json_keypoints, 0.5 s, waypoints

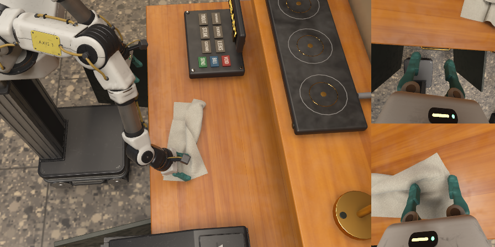R 513 -437 917, 64 1 -77, 1 -100 0, 56. L 370 -110 985, 42 -7 -91, -18 -98 0, 48. Camera 492 -832 2013, 3 45 -89, 100 -7 0
{"right": {"points": [436.3, -437.7, 1009.2, 512.9, -398.8, 917.1, 513.4, -475.1, 917.0]}, "left": {"points": [320.2, -101.8, 1093.4, 364.0, -143.9, 984.4, 376.0, -77.0, 984.6]}}

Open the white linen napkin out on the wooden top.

{"right": {"points": [422.0, -413.0, 1066.3, 497.9, -378.0, 973.5, 498.0, -447.5, 973.3]}, "left": {"points": [320.3, -101.8, 1093.5, 364.0, -143.8, 984.6, 376.1, -76.9, 984.8]}}
